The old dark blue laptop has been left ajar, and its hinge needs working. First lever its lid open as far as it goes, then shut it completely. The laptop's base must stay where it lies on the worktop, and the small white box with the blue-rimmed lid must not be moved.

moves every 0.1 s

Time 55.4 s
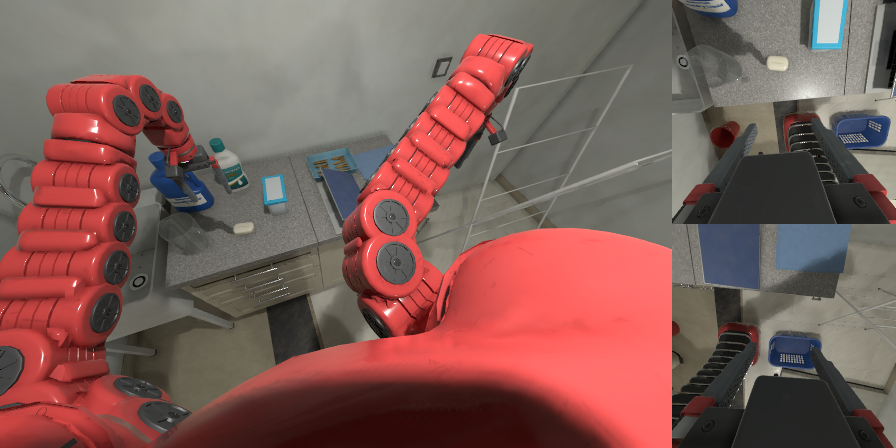C557 R580616375500600500594500533080e548554339 L413621353500600500594500533080e413559304

R500499499 L500499498
R497498504500500498500
R493496512499499495495
R487495522497498491500
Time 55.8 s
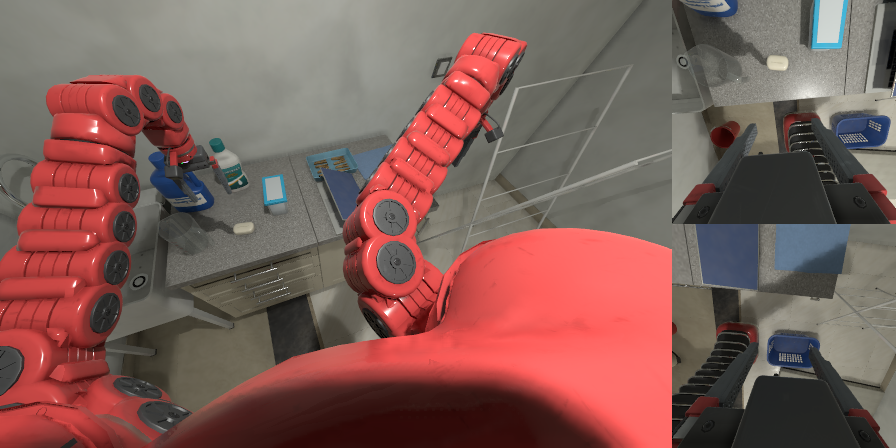C557 R578616378503600499594498533075e546554340 L413621353500600500594500533080e413559305

R481494531496497487495
R474497536496497483500
R469501537497496480496 L500499499
R465507536498496478500
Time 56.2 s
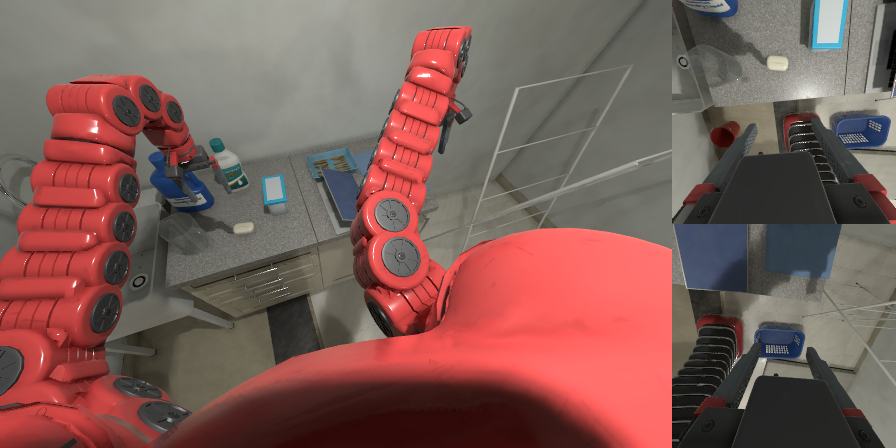C557 R570615389522597494591481537066e536556348 L413621353500600500594500533080e413559304

R463509534500496477495e448514517
R460512532503495477500e445519511
R459514531506494477495e444520505
R456515530509492478500e443532500
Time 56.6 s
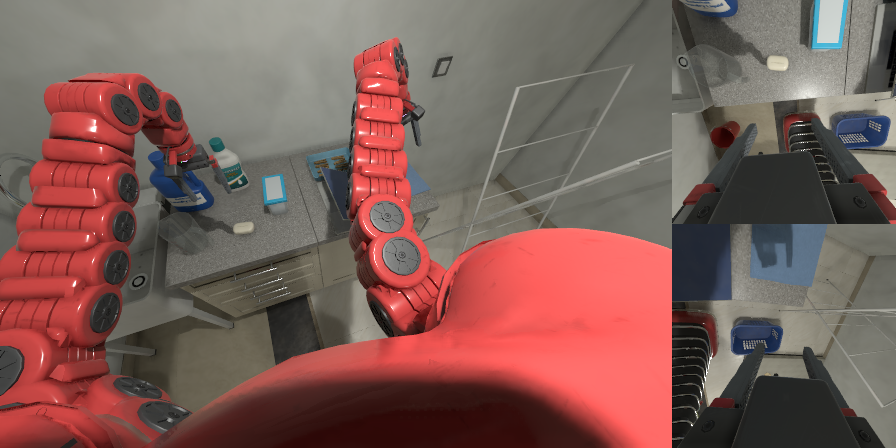C557 R558619400547588498581458541056e519561352 L413620353500600500594500533080e413558304

R452518529511491480494e442533493
R449520527514490482500
R447523525516488485495e447552482 Le500500502
R445523523517487487500e454560478
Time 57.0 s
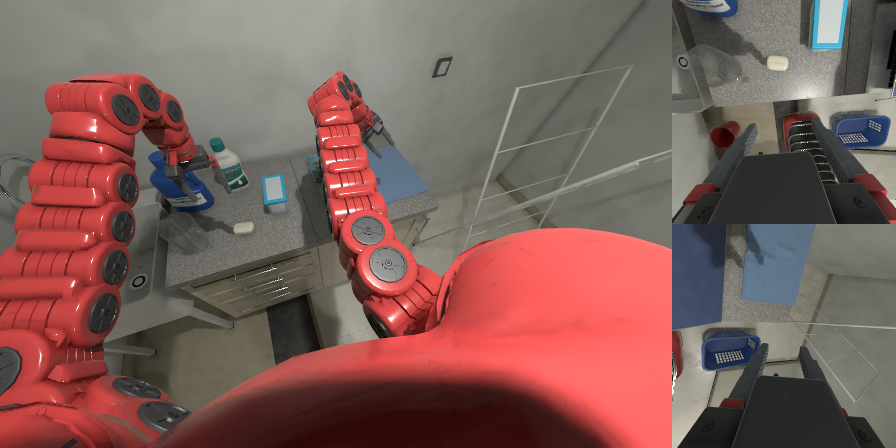C557 R541627410563576516566437541045e502574349 L413620353500600500594500533080e413558304

R444524521518486489495
R444525517519485491500
R444527514519483493496
R446528509518482495500
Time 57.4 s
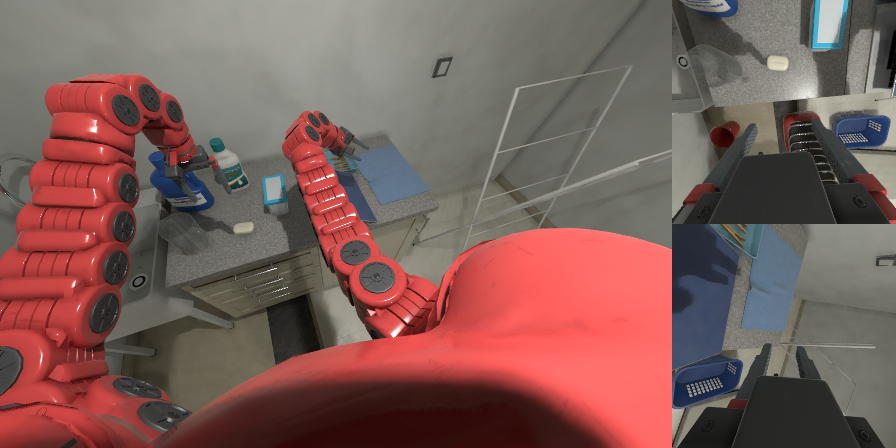C557 R522635416565564541552423537036e490595340 L413620353500600500594500533080e413558304

R447528504518482497496
R450527499518482499500
R454527494518482500500
R457527489518481501500
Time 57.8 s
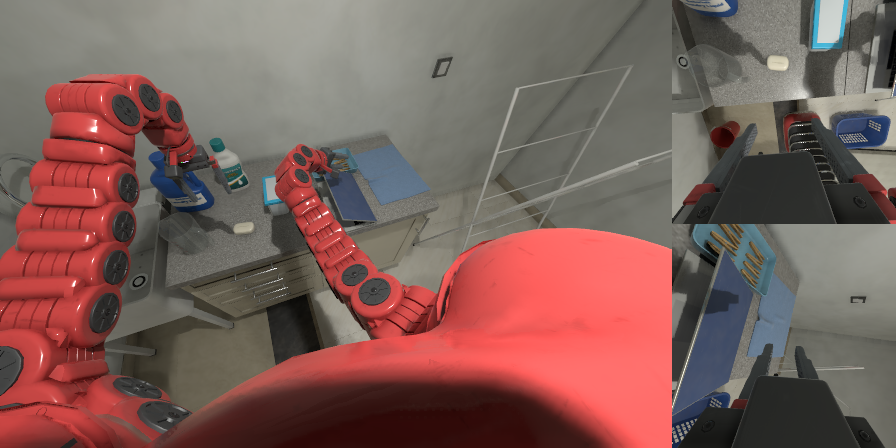C557 R506645416555554564545416532032e487616328 L413620353500600500594500533080e413558304

R461528484517481501500
R467528478517481502500
R472529472517481503500
R479529465516481504500
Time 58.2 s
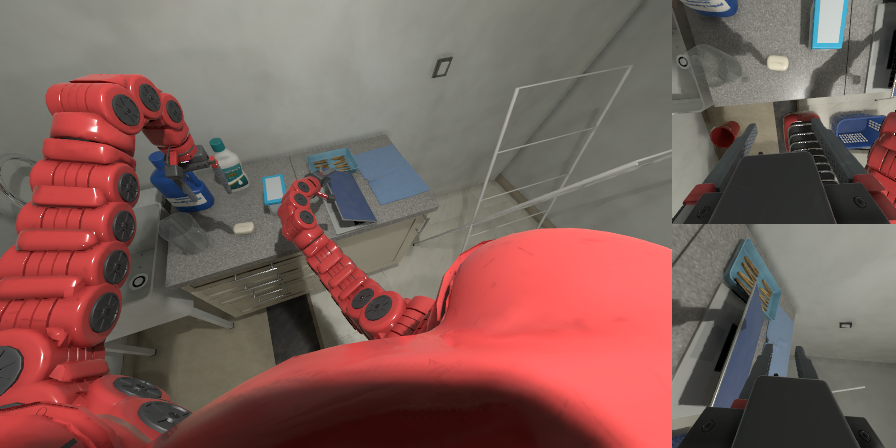C557 R494655408538542583541412525032e493636313 L413621353500600500594500533080e414558305

R485528460516481505500
R492527457515483506500
R499526457513485505500
R504523460511488505500
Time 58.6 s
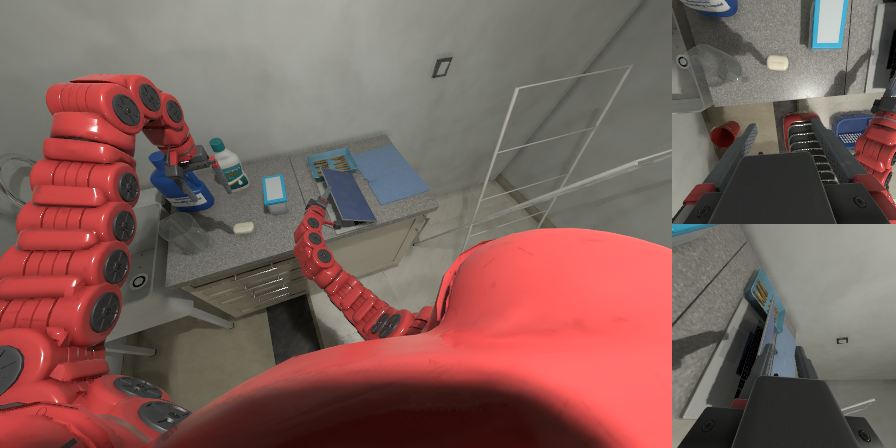C557 R492665395520531593543412520032e508652295 L413620354500600500594500533080e413558305

R508522463510489504500
R510520467508491504500
R510520470507492504500
R510519474505493503500
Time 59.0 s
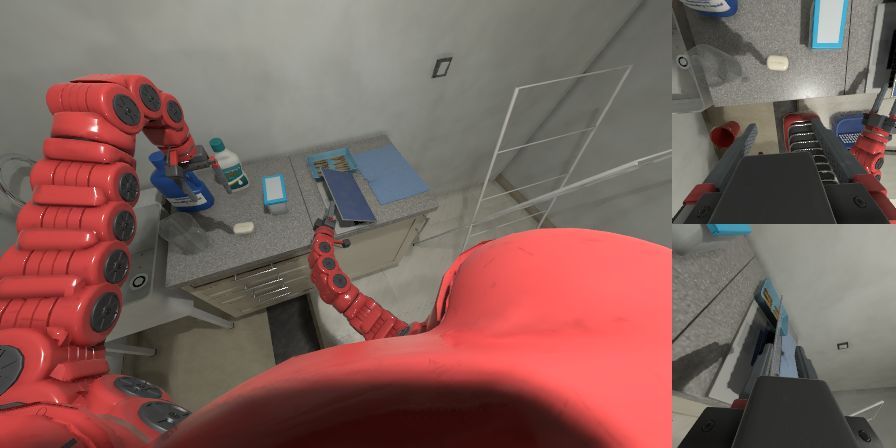C557 R495672384509523597546413517032e521660282 L413621354500600500594500533080e413558305

R509516477504494502500
R506512483503496501500
hold
hold
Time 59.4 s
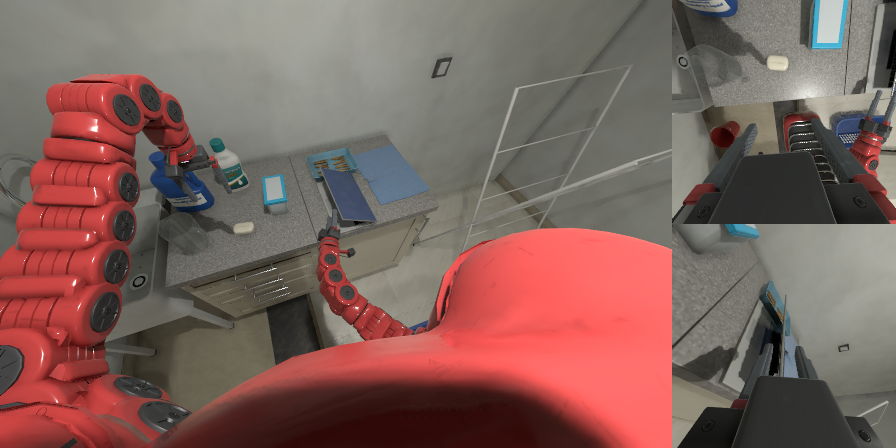C557 R496676379505521598547413516032e527663275 L413620354500600500594500533080e413558305

hold
R501499499
R501499499
hold
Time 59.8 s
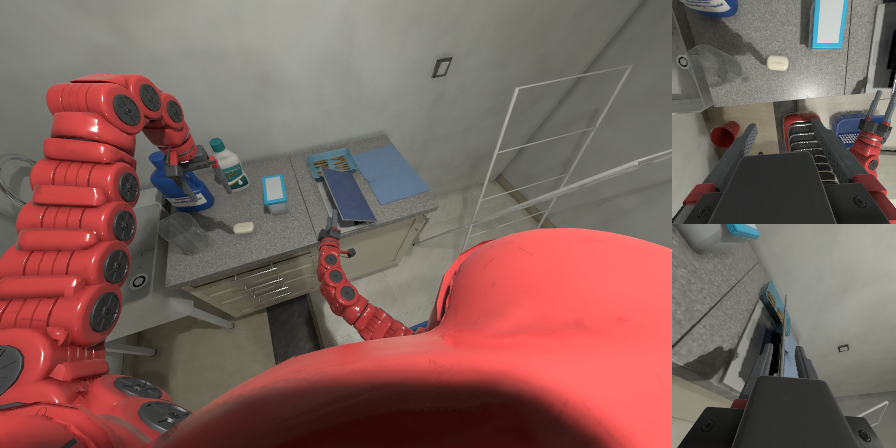C557 R496676379505521598546413516032e528664275 L413621354500600500594500533080e413558305

hold
R501498499
hold
hold
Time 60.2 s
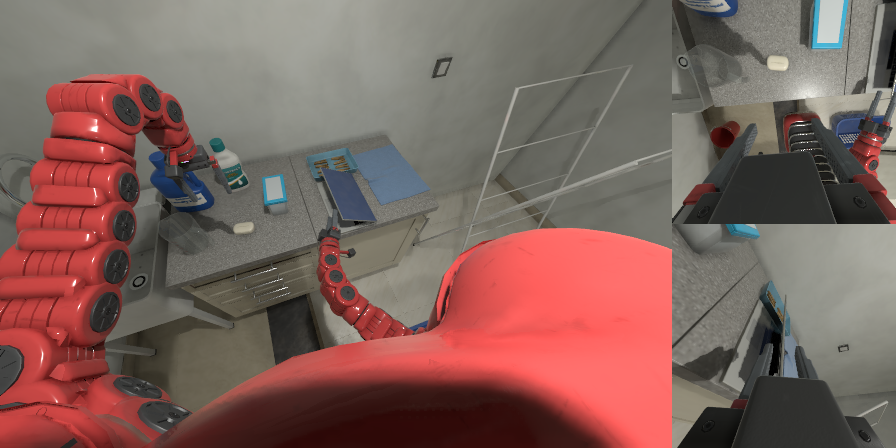C557 R496676379505521598546413516032e528664275 L413621354500600500594500533080e413558305

R502499500
R504502505
R507505513
R510510522
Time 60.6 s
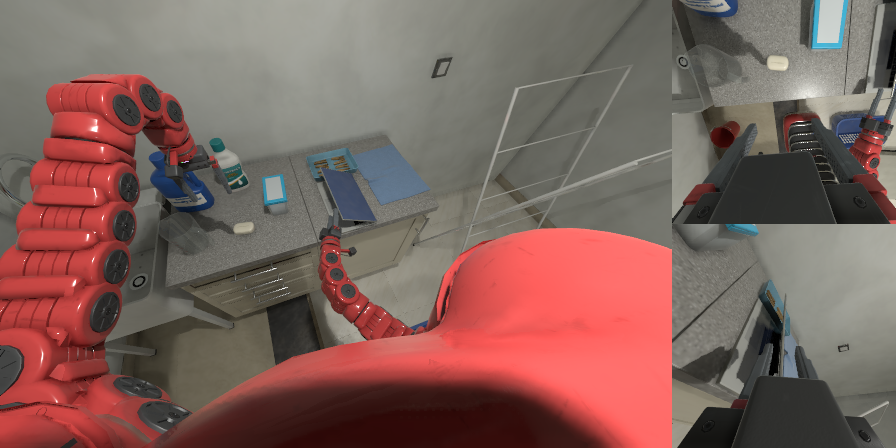C557 R498677381505520598546413516032e528664276 L413620354500600500594500533080e413558305

R513513529500500500492
R514514532
R514512531499500500493
R512511526
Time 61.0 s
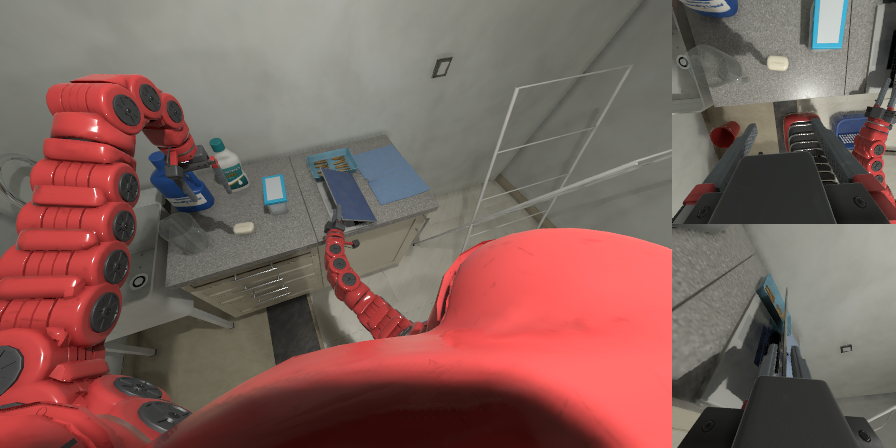C557 R502682392505520598546413516019e528664283 L413621354500600500594500533080e413558305

R510508520
R507506513
hold
hold
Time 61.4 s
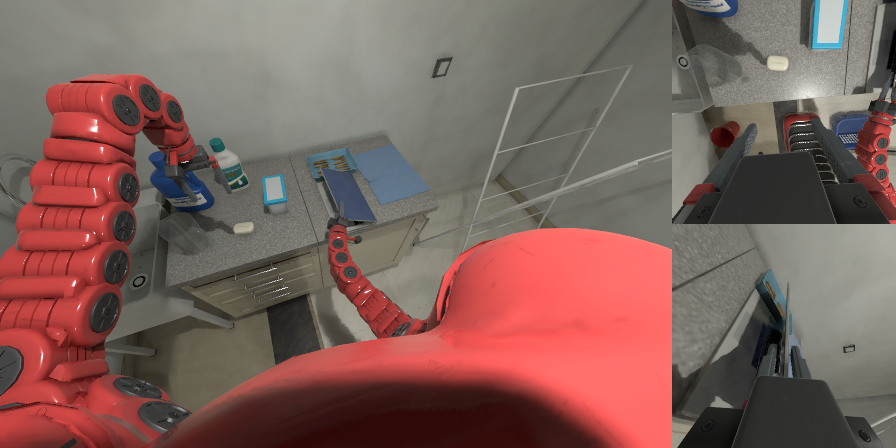C557 R504684396505521598546413516019e528663287 L413621354500600500594500533080e413558305

R501499499500500501492
hold
R500498499
R500498500500500500495
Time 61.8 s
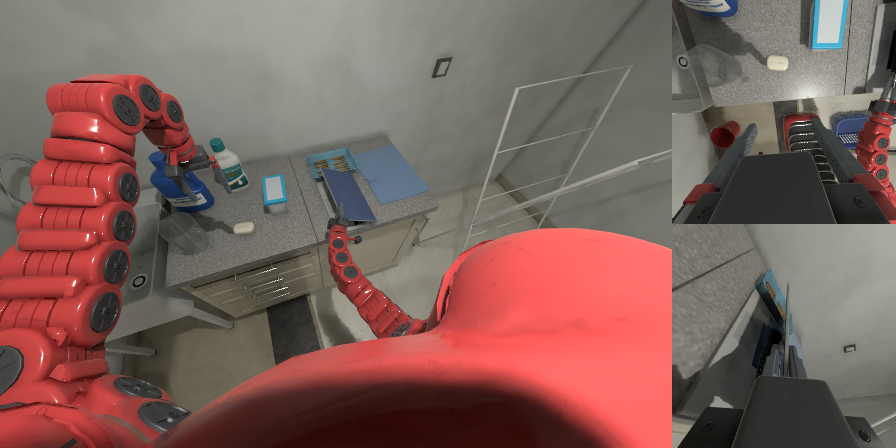C557 R504684396505521598547413516006e528663287 L413620354500600500594500533080e413558305

hold
R500499499500500500497
hold
hold
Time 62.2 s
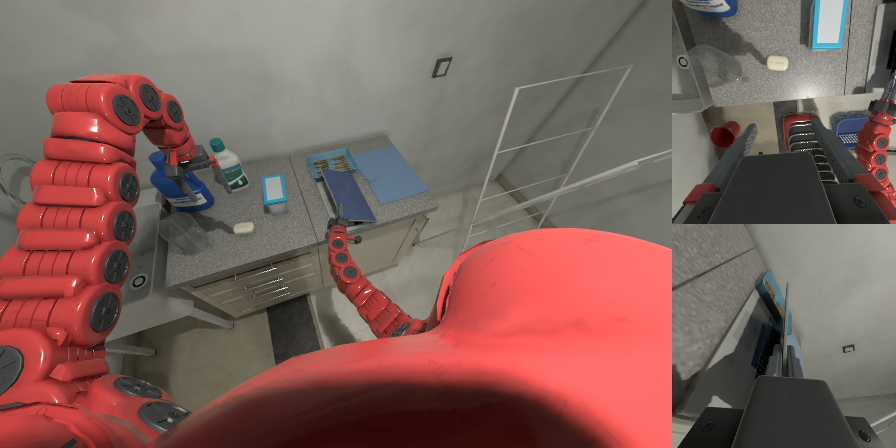C557 R504684396505520598546413516005e528663287 L413621354500600500594500533080e413558305

R501498500
R503495500498500504500
R505491501497499507500
R509486502496499511500
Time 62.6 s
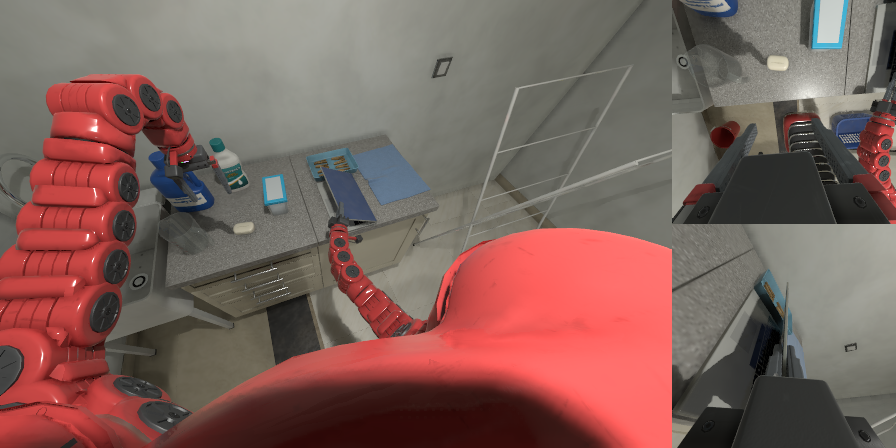C557 R505682396504522597549415517005e529663287 L413621354500600500594500533080e413558305

R513482503495500515500
R516479505493500519500
R519477507492500522500
R522477508492500523500
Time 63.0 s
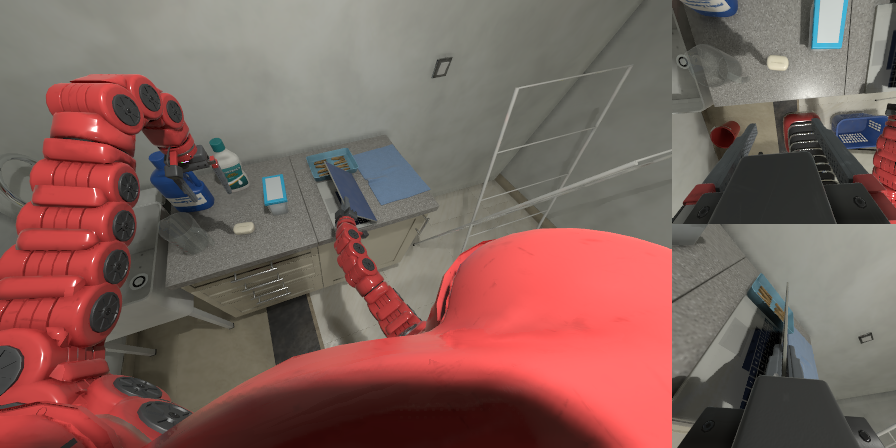C557 R510676398499529596565428523005e535660289 L413620354500600500594500533080e413558305

R524477509492500523500
R526479510492500524500
R527480510492500524500
R529482510492500524500
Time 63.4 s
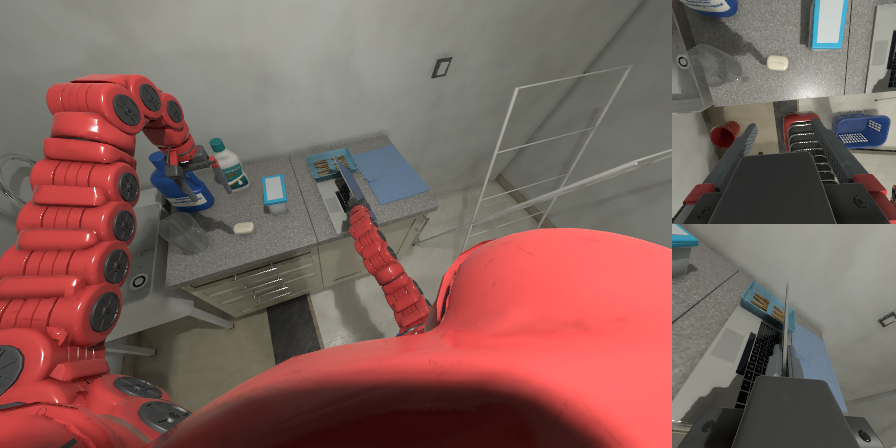C557 R518669401490536593581448529005e546653293 L413620354500600500594500533080e413558305

R530484510492500524500
R531486511492500524500
R532488511491500525500
R534490512491500525500
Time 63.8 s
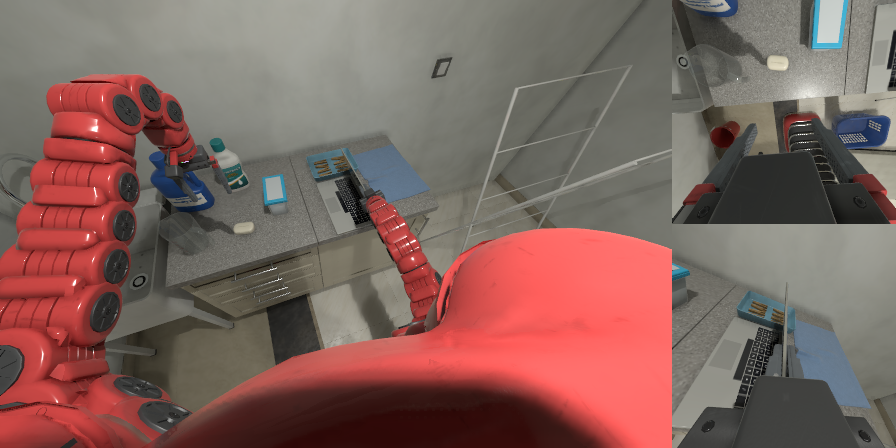C557 R527664405480540589591473532006e559646298 L413620354500600500594500533080e413558305

R535493511491500525500
R536496511491501525500
R536498510490501524500
R537501510490501524500
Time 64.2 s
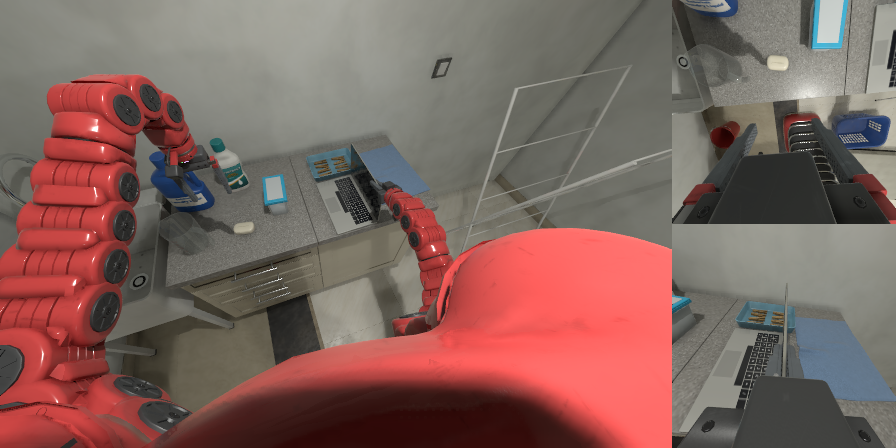C557 R538662409469542585594500534005e569640302 L413621354500600500594500533080e413558306

R536504509491501524500
R536506509491501524500
R534508509491502524500
R533511508491502523500
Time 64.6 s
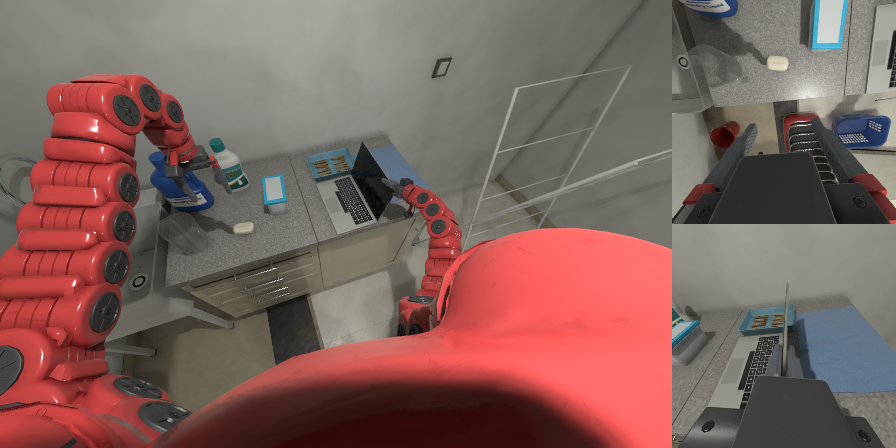C557 R550664413457540581590528533005e573642307 L413621354500600500594500533080e413558305

R531512507492502522500
R527512505492502520500
R523512504493501518500
R518511503494501515500
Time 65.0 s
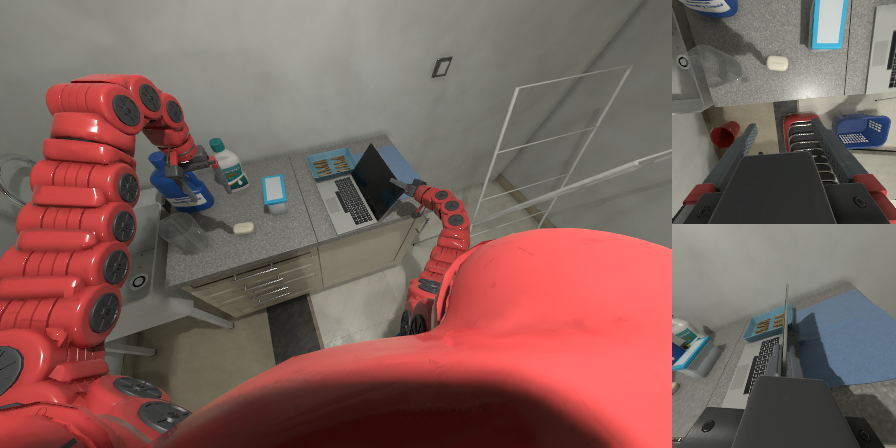C557 R558668415449536578581550530005e577641313 L413620353500600500594500533080e413558304

R514509502495501512500
R510507500496501509500
R508506500497501507500
R504503499497500505500
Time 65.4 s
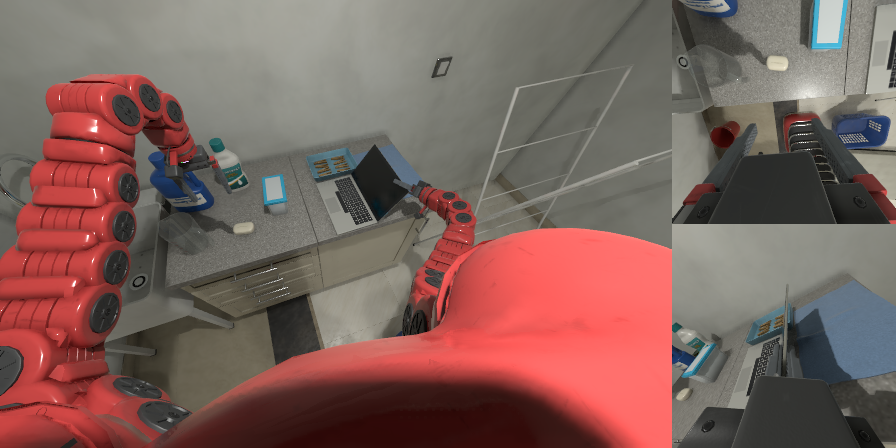C557 R562670416446533577576559528005e580639317 L413620353500600500594500533080e413558304

R502502499498500503500
hold
hold
R500500498
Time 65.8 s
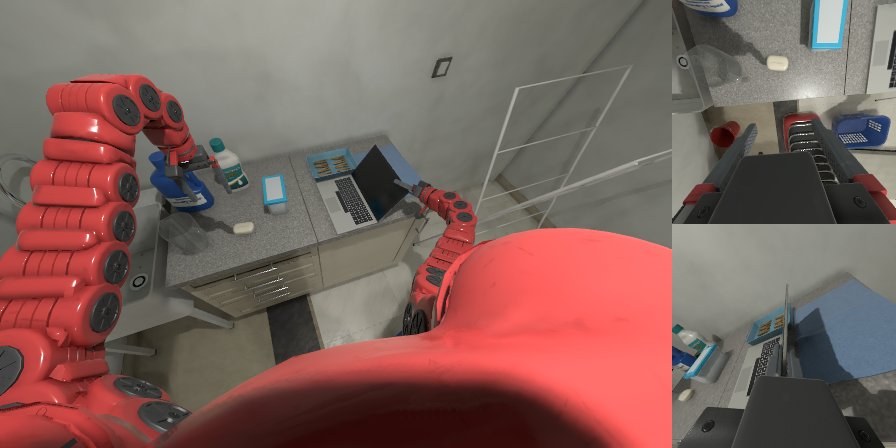C557 R562671417446533577575560527005e580639318 L413620354500600500594500533080e413558305

hold
hold
R497498497500500497500
R493495495502500492500
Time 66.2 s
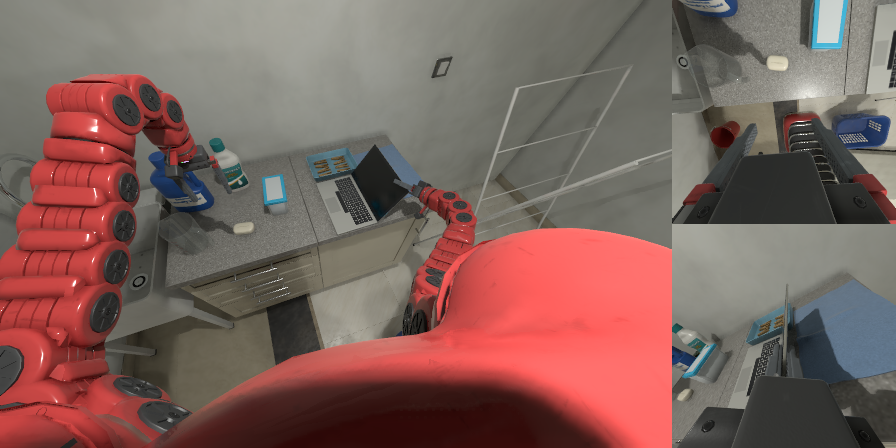C557 R562670416446534577577558528005e580639318 L413620354500600500594500533080e413558305

R487492494504500487500
R482488493505500483500
R475486491507500478500
R471485490508500476500
